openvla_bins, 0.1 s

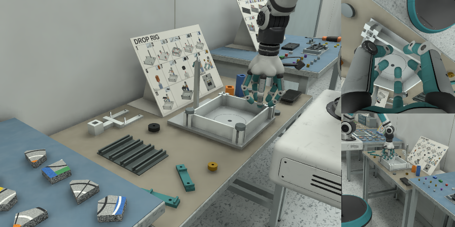R 290 -43 960, -1 91 42, -86 21 -47, 44, tips 0 -30 147, 28 -9 146, 18 24 147, -18 24 146, -29 -9 146. Base. Camera 471, 0 -91 -42

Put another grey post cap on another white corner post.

139 122 141 128 117 122 70 128 128 128 128 128 128 128 128 128 128 128 128 128 128 128 128 128 128
